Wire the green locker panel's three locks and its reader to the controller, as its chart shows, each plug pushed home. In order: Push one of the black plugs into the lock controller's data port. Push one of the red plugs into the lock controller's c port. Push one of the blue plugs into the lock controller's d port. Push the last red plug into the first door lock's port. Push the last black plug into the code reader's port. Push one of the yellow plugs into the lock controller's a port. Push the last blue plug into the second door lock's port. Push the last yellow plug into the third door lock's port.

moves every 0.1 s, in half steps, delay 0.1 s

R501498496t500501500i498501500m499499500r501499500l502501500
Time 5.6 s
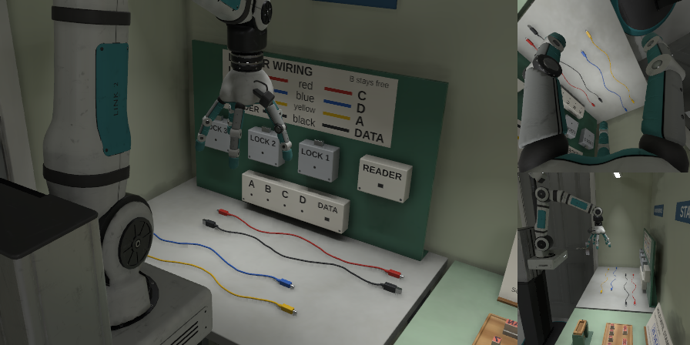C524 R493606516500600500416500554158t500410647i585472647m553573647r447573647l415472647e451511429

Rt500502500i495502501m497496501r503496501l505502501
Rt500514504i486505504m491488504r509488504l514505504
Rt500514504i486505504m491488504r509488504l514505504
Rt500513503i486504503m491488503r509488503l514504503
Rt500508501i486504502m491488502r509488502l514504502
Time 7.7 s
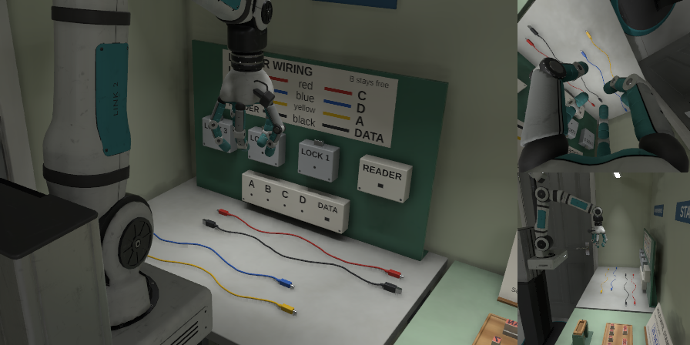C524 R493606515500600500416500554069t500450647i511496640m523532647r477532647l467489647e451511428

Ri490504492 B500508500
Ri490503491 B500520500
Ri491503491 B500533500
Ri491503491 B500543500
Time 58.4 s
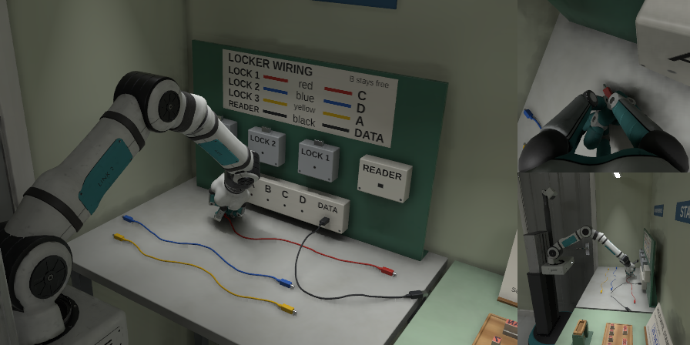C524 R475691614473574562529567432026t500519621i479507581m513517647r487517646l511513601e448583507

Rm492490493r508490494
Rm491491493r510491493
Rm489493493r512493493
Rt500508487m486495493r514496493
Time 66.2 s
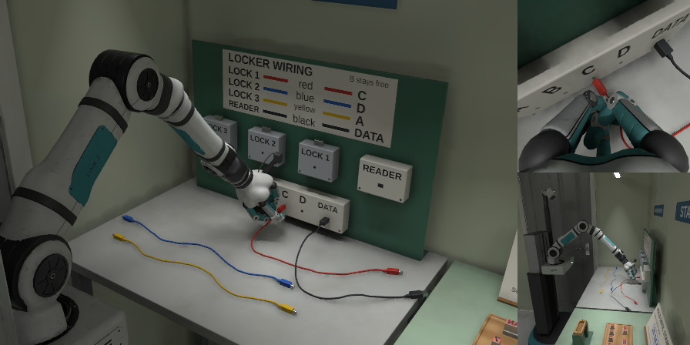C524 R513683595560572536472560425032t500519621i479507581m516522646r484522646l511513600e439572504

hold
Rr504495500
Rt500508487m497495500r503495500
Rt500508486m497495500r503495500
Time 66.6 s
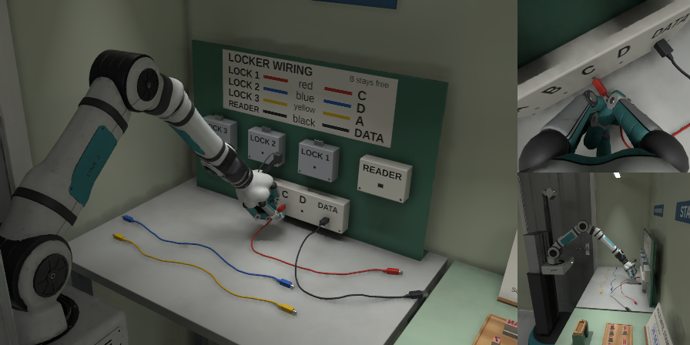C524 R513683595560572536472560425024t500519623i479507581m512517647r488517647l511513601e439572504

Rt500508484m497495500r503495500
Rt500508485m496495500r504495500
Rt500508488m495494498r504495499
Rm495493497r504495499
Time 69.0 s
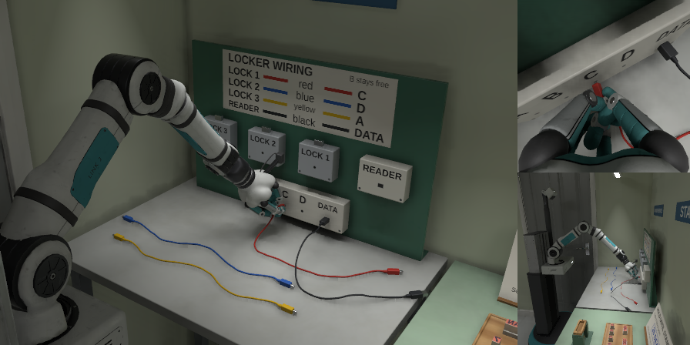C524 R515684597560572535471560425009t500520621i479507581m504502645r494512649l511513600e440574505

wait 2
R501496503
R503498503
R504498501
R506498502
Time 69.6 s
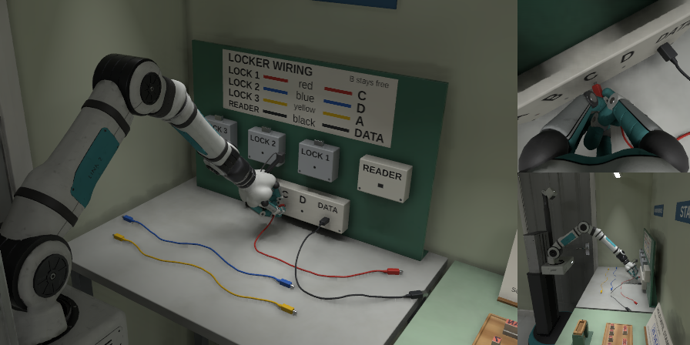C524 R515684597560572535471560425010t500520621i479507581m503503645r493512649l511513600e440574505

hold
hold
hold
hold
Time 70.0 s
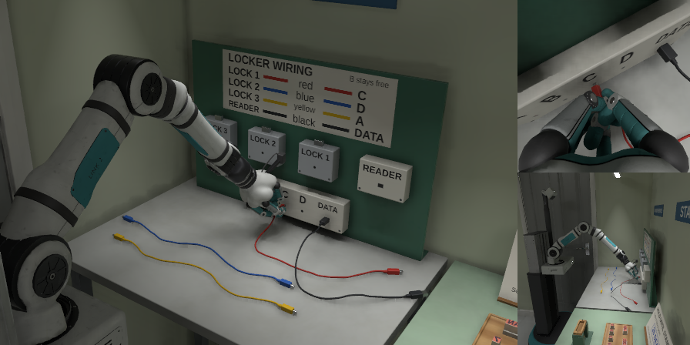C524 R515684597560572535471560425009t500520620i479507581m503503644r493512649l511513600e441574505

hold
R506498502
R507498503
hold
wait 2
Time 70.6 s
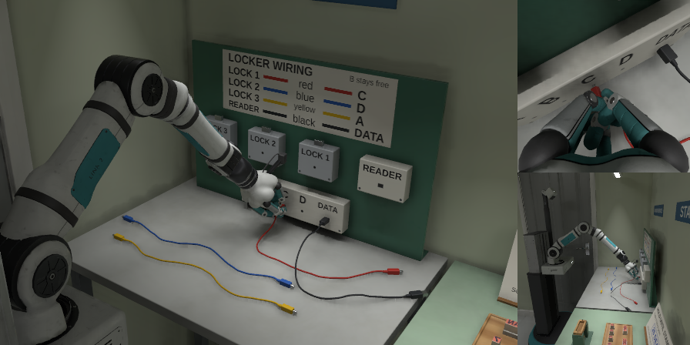C524 R516684597560572535471560425009t500520620i479507581m502503644r493512649l511513599e441575505

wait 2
Rt500507489m504505501r496505501
Rt500507488
Rt500507486r496505500
Rt500507487m503505501r496505500
R501498496t500507489m503505501r496505500
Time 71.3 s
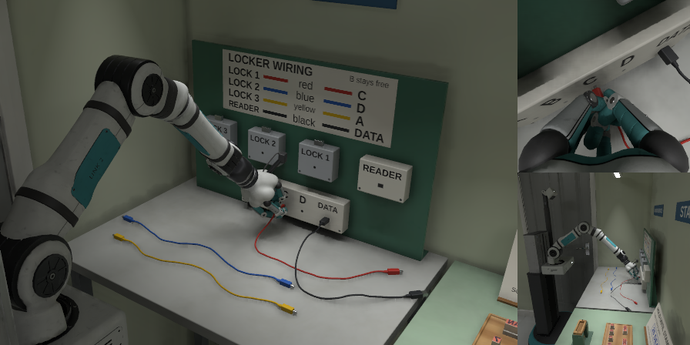C524 R516684598560572536472560425016t500520621i479506581m505507644r490516650l511513600e441575505

Rm503505500r496505500
Rm504505501r496504500
Rm504505500r497503499
Rt500507487m504506501r498501499
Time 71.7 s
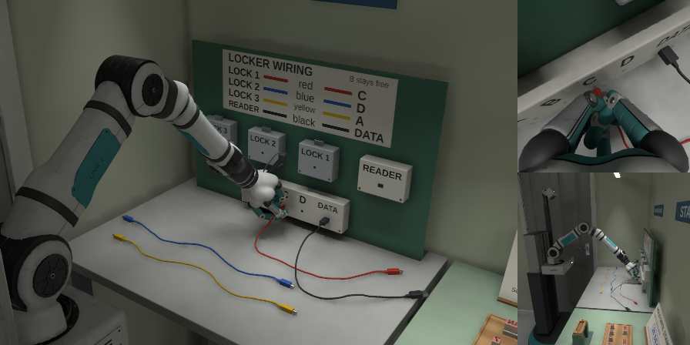C524 R516684598560572536472560425024t500520622i479506581m509512645r486521649l511513600e441575505

Rt500508486m505506501r500500498
Rm505506502r500499498
Rt500507489
R499498497
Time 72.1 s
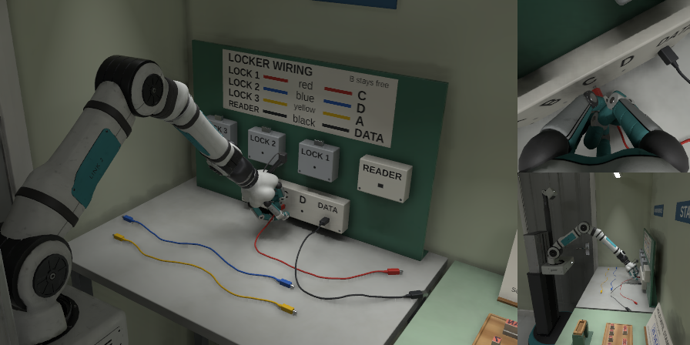C524 R516684598560572536472560425031t500519621i479506582m514519646r484522647l511513600e441575505

R491496496
R482494495t500507488m500501500
R477490493t500508487
R475488492t500508485
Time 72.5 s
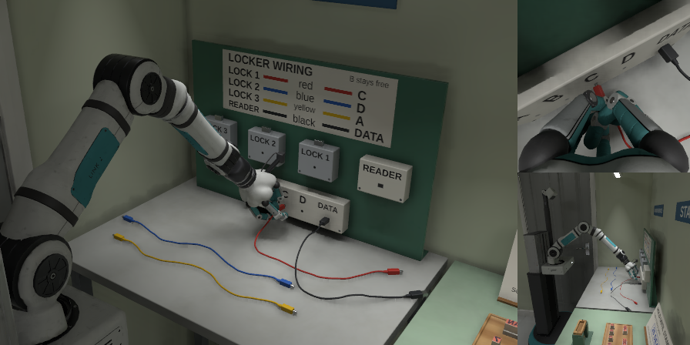C524 R515683598560572536472560425032t500519622i479506582m516521647r484521647l511513601e440574505

R485488494t500508484
R495496496t500508485
Rt500508489
Rt500508489
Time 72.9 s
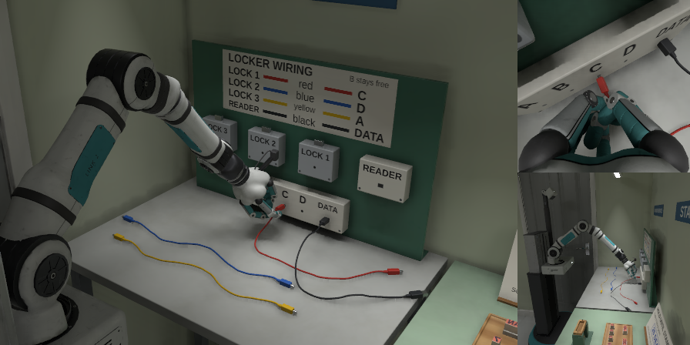C524 R511682597560572536472560425032t500519621i479506582m515521647r484521647l511513600e438572504

Rm496495500r504495500
hold
Rm497495500r504495500
Rt500508486m497495500r504495500
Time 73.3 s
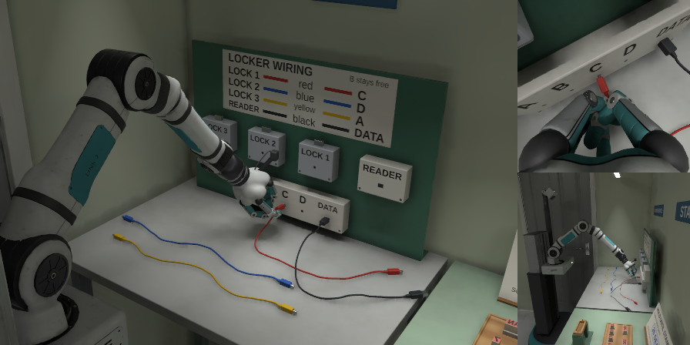C524 R511682597560572536472560425026t500519623i479506582m513518647r487518647l511513601e438572504

Rm497495500r504495500
Rt500507489m496495500r504495500
Rm496495499r504495499
Rm495494498r504495499
Rt500507488m495494498r504495499
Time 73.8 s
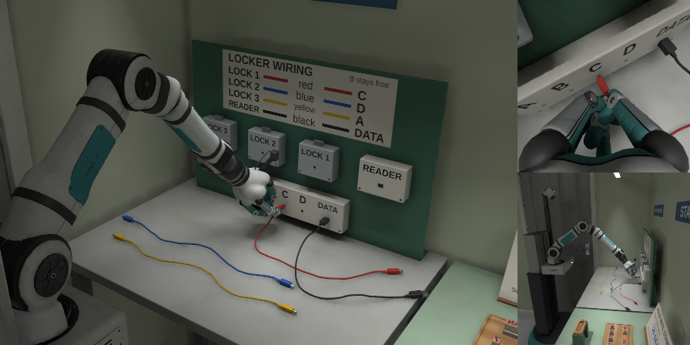C524 R511682597560572536472560425019t500520622i479506582m510513648r490513648l511513601e438572504

Rt500508487m494495498
Rt500508485m493495498r506495498
Rt500508486m492495497r507495498
Rt500507489
hold
R506496502
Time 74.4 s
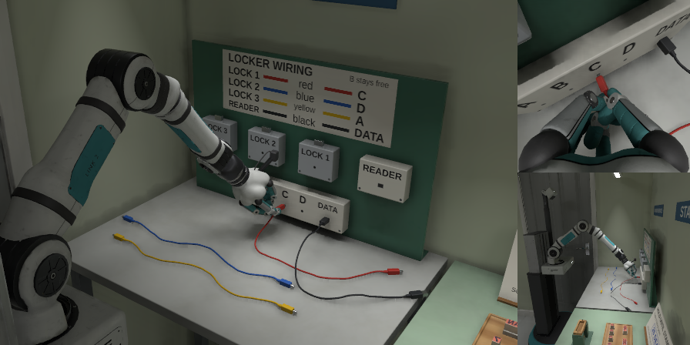C524 R511682596560572535472560425015t500519622i479506582m509510649r491510650l511513601e438572504

R512496502
R513496505
R512496509
R510496513t500508485
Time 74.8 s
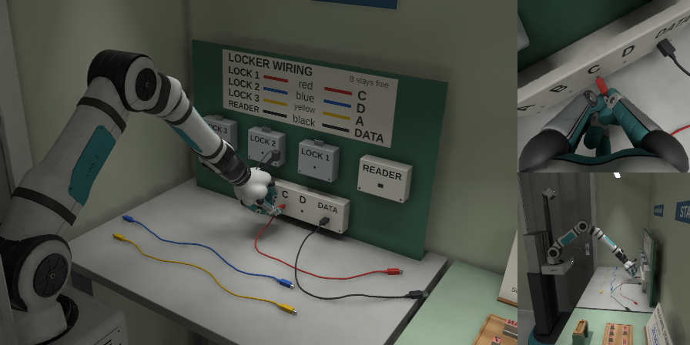C524 R512682597559572535471560425016t500519622i479506582m508511649r490511650l511513601e439572504

R512496513t500507489m494494496r508493496
R509496510
Rt500507489r507492496
Rm493492495r506491495
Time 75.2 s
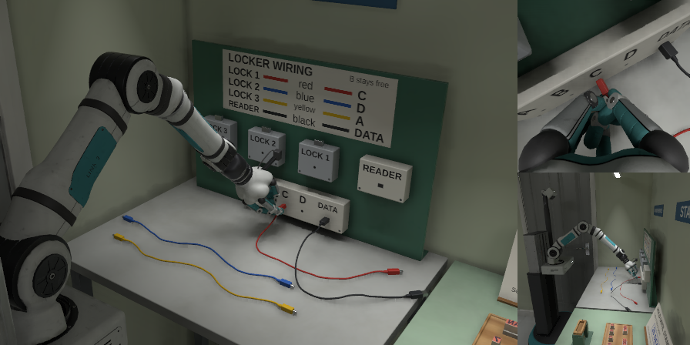C524 R513682598559573535471560425018t500519622i479506582m509513650r491513651l511513601e439573505

Rt500508487
hold
hold
R503496497
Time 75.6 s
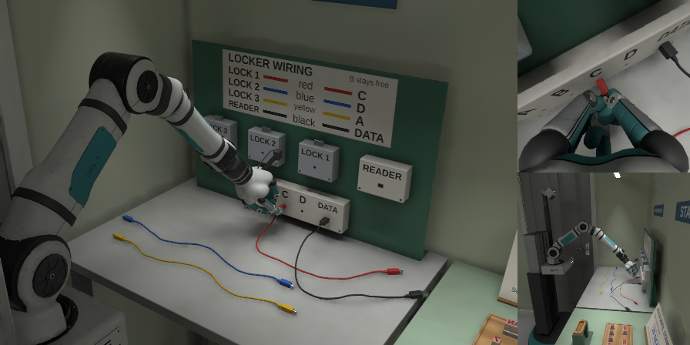C524 R513682598559573535471559425017t500519622i479506582m509512649r491512650l511513601e439573505

R498496489
R497496490
Rt500507489m494497497r507496496
R499496497500500500500t500507488m494499498r507497497
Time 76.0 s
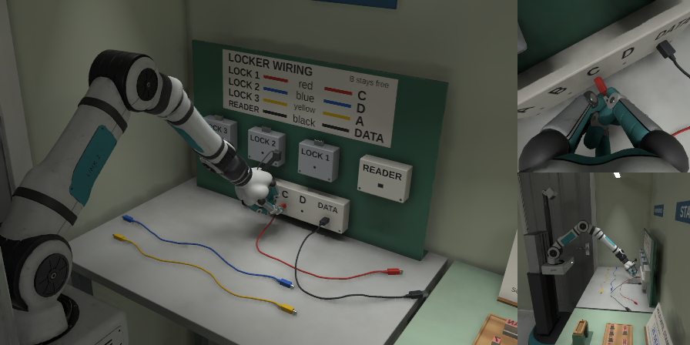C524 R513682597560572535471560425013t500520622i479506582m508507648r490508649l511513601e439572504

R499496497t500507487
Rt500508485
hold
Rt500507488
Rt500507489m504505500r496505500
hold
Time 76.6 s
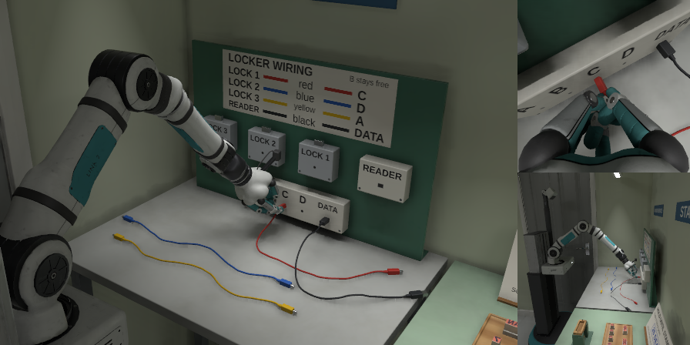C524 R512682597559572535471560425013t500519621i479506582m509508648r490508649l511513601e439572504

hold
Rt500508486m503506500r497505500
Rm502506500r498506500
Rt500508484m502506500r498506500
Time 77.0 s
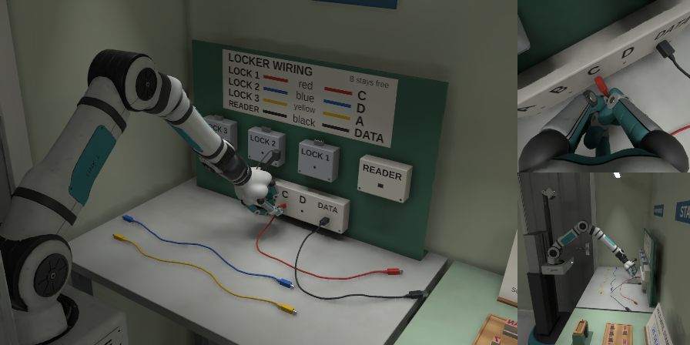C524 R512682597560572535471560425021t500519622i479506582m512513648r487513649l511513601e439572504

Rt500508485m502506500r498506500
Rt500508488m502505499r498506499
hold
Rr500501498
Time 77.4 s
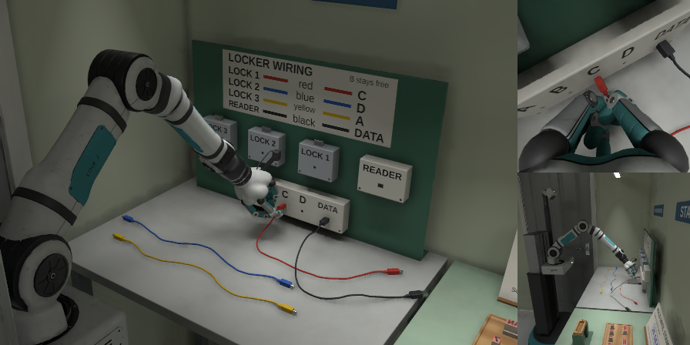C524 R512682597560572535471560425031t500519622i479506582m515520647r484521648l511513600e439572504

hold
hold
R493482495t500508485
R484464492t500508486
R475450482t500507489
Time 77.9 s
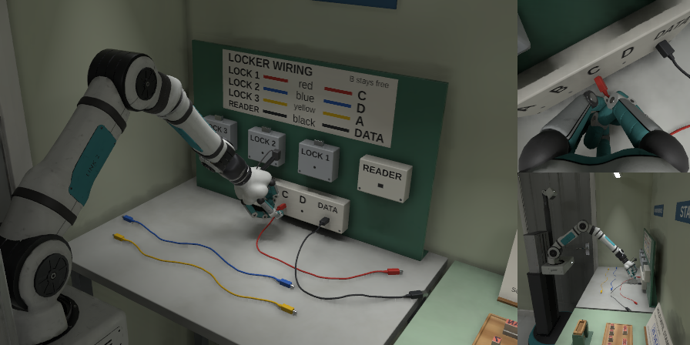C524 R511679596559572535472560425032t500520621i479506582m516521647r485521647l511513601e437569502

R466446467
R456444448
R449448433501506503500t500507488
R461462425504522506500t500508487
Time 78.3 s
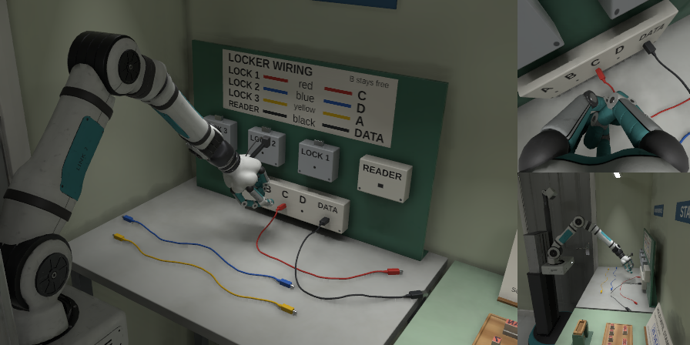C524 R504669590560572536472560425032t500519622i479506582m516521647r485521647l511513601e432561495

R480478424508538507500t500508485
R496496432512548509500t500508486
R506508440512554509500t500507489
R514512443512556509500
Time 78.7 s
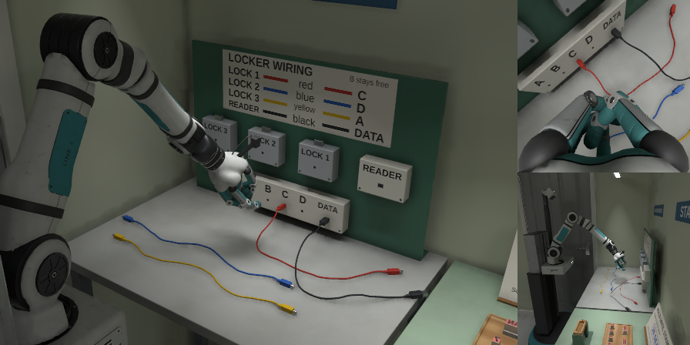C524 R498664574564573525452563439032t500520621i479506582m516521647r485521647l511513601e427553486

R515512444512558507500
R514512441511560504500t500507488
R514512441512560502500t500508487
R516510442513562499500t500508485
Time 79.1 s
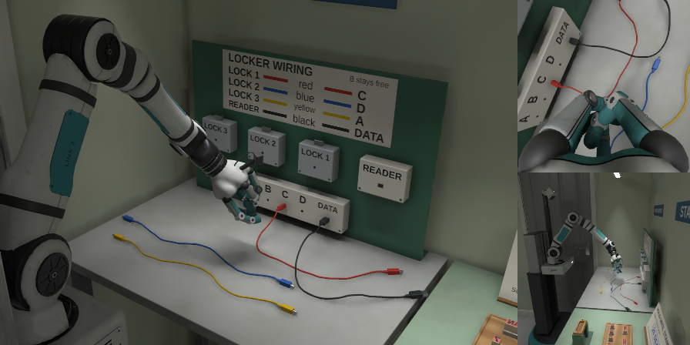C524 R501667561566575503428564472032t500519622i479506582m516521647r485521647l511513601e428554488

R517510440511566498500t500508486
R516510436512568496500t500507489
R517514434511568494500
R522534438508558495500
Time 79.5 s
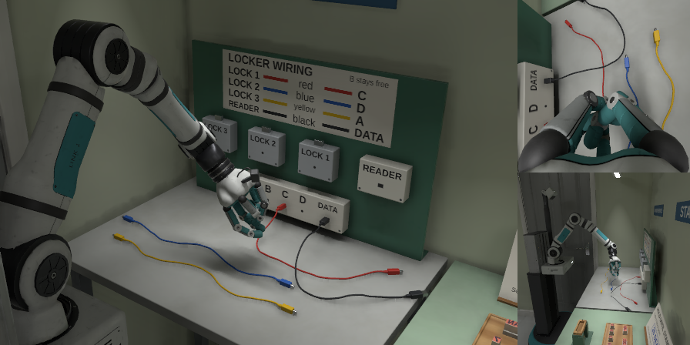C524 R505670545562575476428566521032t500519622i479506582m516521647r485521647l511513601e432558491

R525552447504544495500t500507488
R520550465501526496500t500508487
R512536481501510498500t500508485
R505518491t500508486
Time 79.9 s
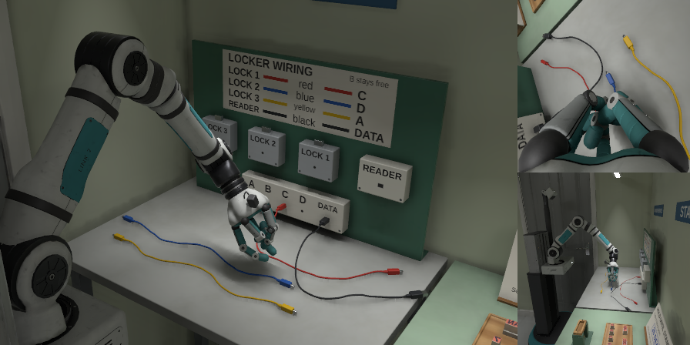C524 R509679536555574461439567542032t500519622i479506582m516521647r485521647l511513601e437563495

Rt500507489
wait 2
Rt500507488
Rt500508487
Rt500508485
Rt500508486
Rt500507489
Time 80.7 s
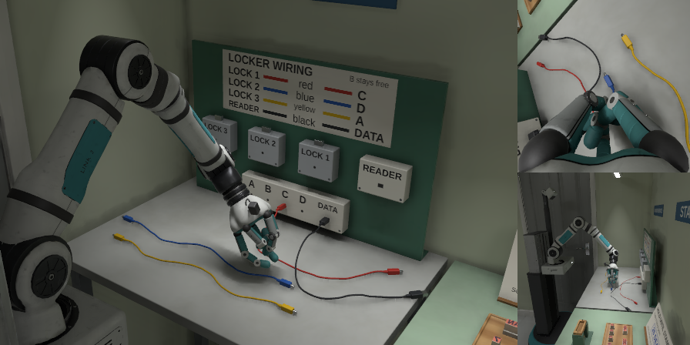C524 R509682535555574461440567543032t500519622i479506582m516521647r485521647l511513601e438564496

hold
R501500496
R511506489t500507488
R522514483t500508487
R525520480500498500500t500508485
R525524480t500508486
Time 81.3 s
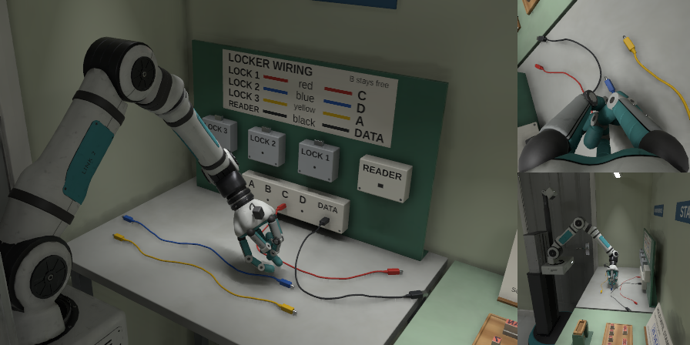C524 R513684533555574461439567543032t500519622i479506582m516521647r485521647l511513601e440565496

R519526484t500507489
R510524491
R504518495
R501514496t500507488
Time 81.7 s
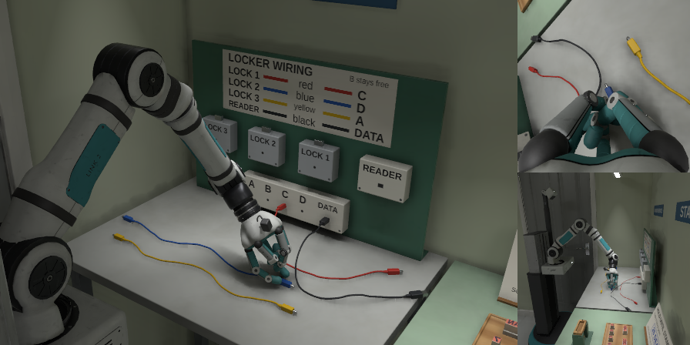C524 R516690530555574461439567542032t500519622i479506582m516521647r485521647l511513601e443568497

Rt500508487
Rt500508485
Rt500508486
Rt500507489
Rm496495500r504495500
Rm495493498r505492498
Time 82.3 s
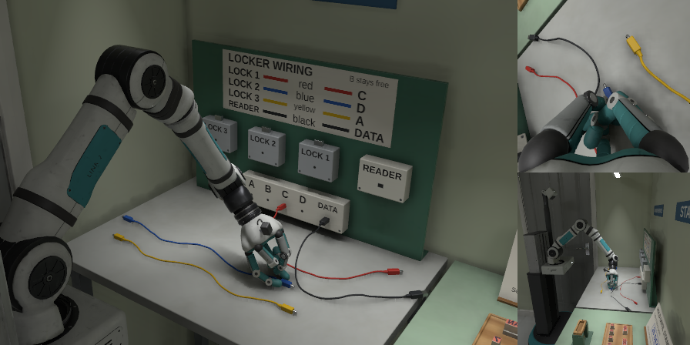C524 R516691530555574461439567542032t500519622i479506582m516521647r485521647l511513601e444569498

Rt500507488m494491496r506491496
Rt500508487m493490494r508490494
Rt500508485m491491493r509491493
Rt500508486m490493494r510492493
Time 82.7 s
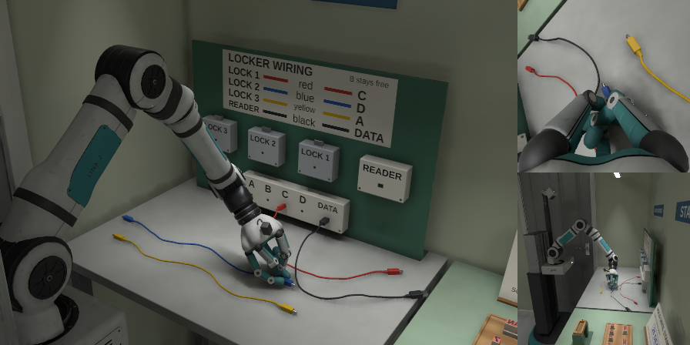C524 R516691530555574461439567542019t500519622i479506582m511513644r489513644l511513601e444569498

Rt500507489m488495494r512494493
Rm488498495r512497494
Rm489499496
Rt500507488r512498495
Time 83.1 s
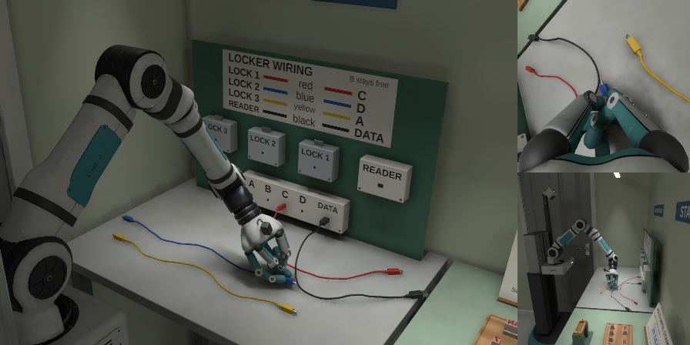C524 R516691530555574461439567542015t500519622i479506582m511508642r489508642l511513601e444569498

hold
hold
R493478502
R486454508
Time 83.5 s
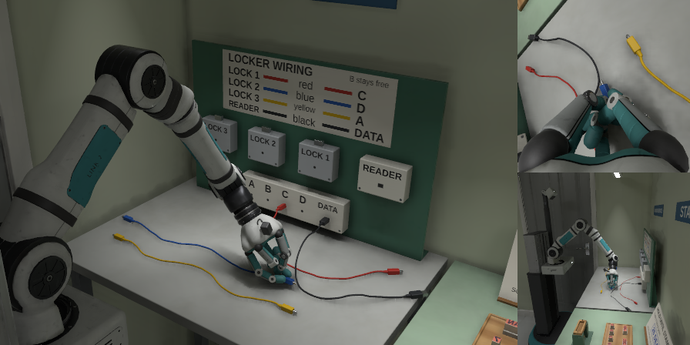C524 R516691530555574461439567542015t500519622i479506582m511508642r489508642l511513601e444569498

R480434514500498500500
R478428519499490502500
R484442537496470505500
R491464550492448510500
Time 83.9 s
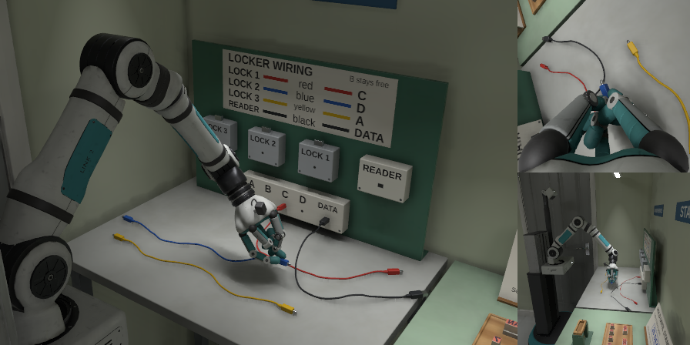C524 R512678534556574463437567540015t500519622i479506582m511508642r489508642l511513601e438562493

R497486557490438509500
R504498555489436506500
R508506552487438506500
R506508550488440504500
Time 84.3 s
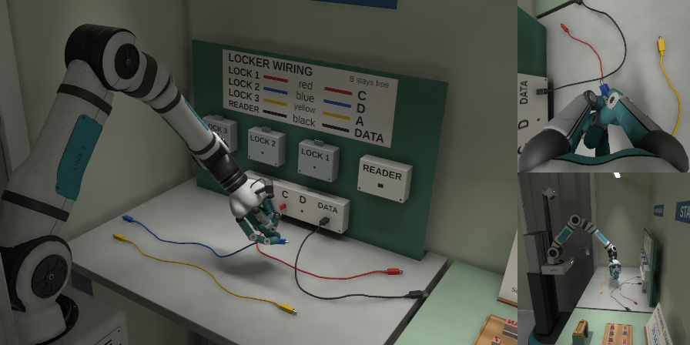C524 R512674547563576484424564504015t500519622i479506582m511508642r489508642l511513601e434559491

R507506548489440502500
R505504547487442501500
R505506547487444499500
R505508547490446498500
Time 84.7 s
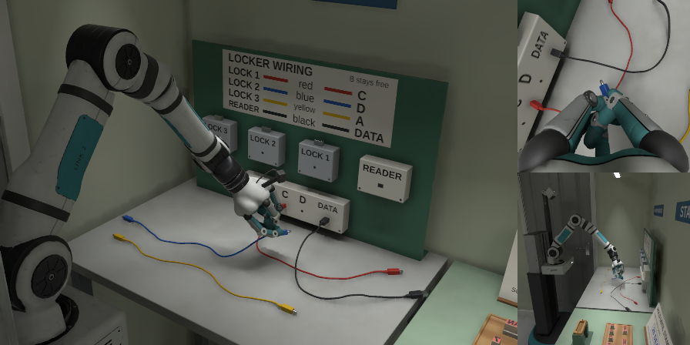C524 R513676559564577505430561463015t500519622i479506582m511508642r489508642l511513601e435559491

R506506545491446496500
R510504547489448496500
R515508555491454496500
R524514561493464495500
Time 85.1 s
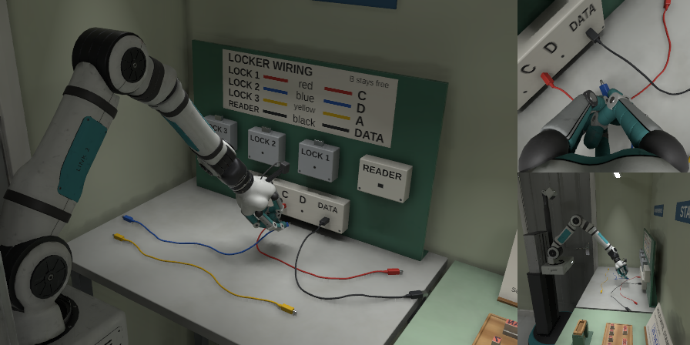C524 R515678572559577525456557430015t500519622i479506582m511508642r489508642l511513601e439562493

R530514557495476496500
R531512548499488497500
R526508538
R521506528502498501500
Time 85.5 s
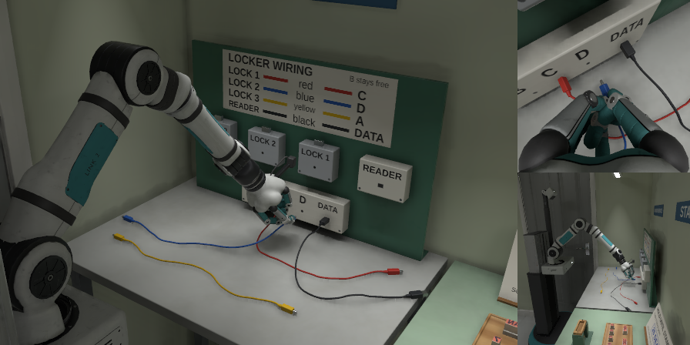C524 R521682585557576531469555422015t500519622i479506582m511508642r489508642l511513601e443569499

R512502513
R504500501
hold
hold
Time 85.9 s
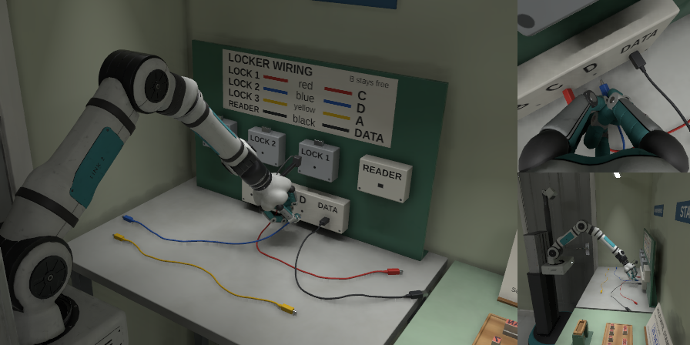C524 R523683588556576532469555422015t500519622i479506582m511508642r489508642l511513601e444571500

hold
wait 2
R500496500501496498500
R501494503501494498500
R503494503500492500500
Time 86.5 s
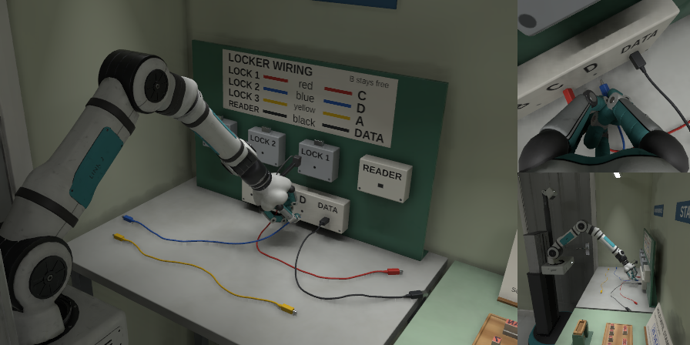C524 R523682588556576533471556422015t500519623i479506582m511508642r489508642l511513601e444571500

R505494504500492500500
R503494503502494501500
R501496503502494501500
R504496501
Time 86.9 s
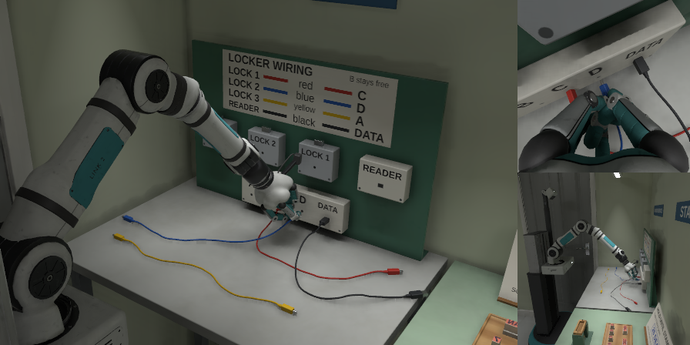C524 R524682589554576536475556421015t500519622i479506582m511508642r489508642l511513601e445571499

R506498502500498500500
R503500503
R503498503
R503496503
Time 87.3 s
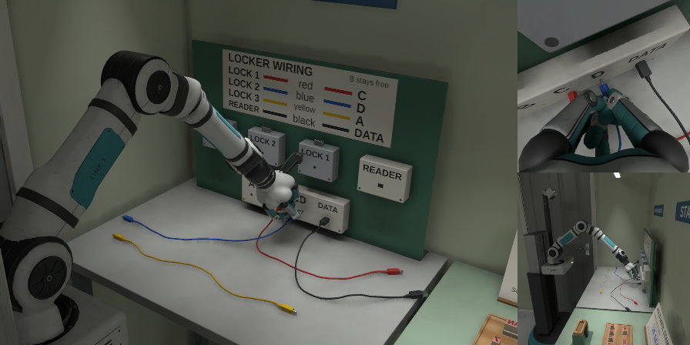C524 R524682590553576537476556420015t500519623i479506582m511508642r489508642l511513601e446572500

R505496504
R506498507
R506498507
hold
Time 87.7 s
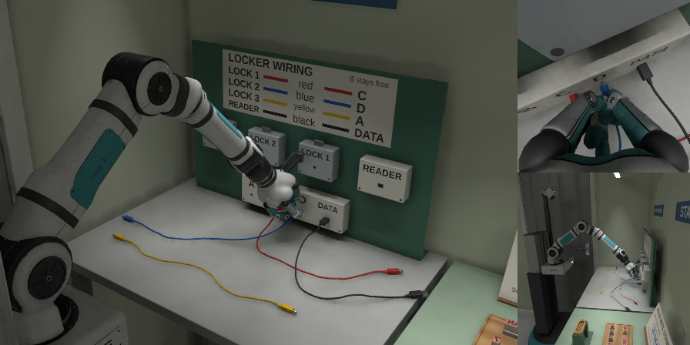C524 R525681591553576537476555420016t500519622i479506582m510509642r488509643l511513601e446573500

hold
hold
Rt500508486m504505500r496505500
Rt500508484m503505500r497505500
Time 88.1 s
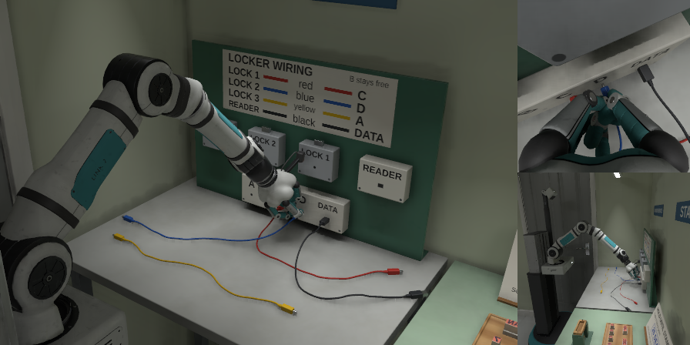C524 R525681592553576537476555420016t500519623i479506582m510509642r488509643l511513601e446573500

Rt500508485m503505500r497505500
Rt500508488m504505499r497505499
Rm504505499r496505499
Rm504505499r496505499
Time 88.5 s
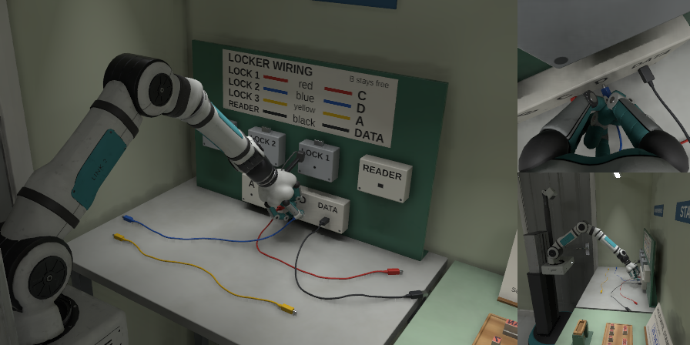C524 R525681592553576537476556420026t500519622i479506582m515516641r484515642l511513601e446573501

Rm504505499r496505500
Rm502505502r499504502
Rt500508485m499502502r502502502
Rt500508486m496499502r504500502
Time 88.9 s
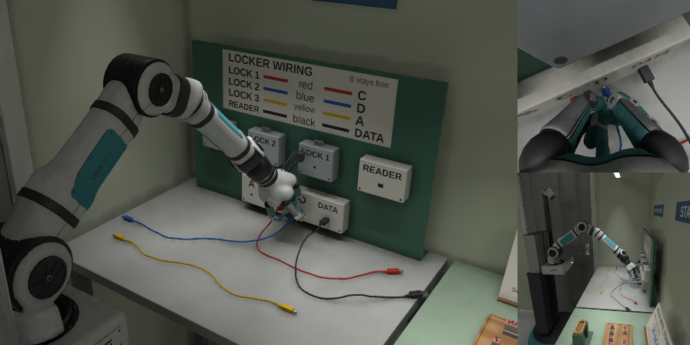C524 R526681592553576537476556420034t500519622i479506582m518521642r481520643l511513601e446573501

Rt500507489m497498501r503499502
Rm498499502r503499501
Rt500507488m500501502r504498501
Rt500508487m501502503r504499501
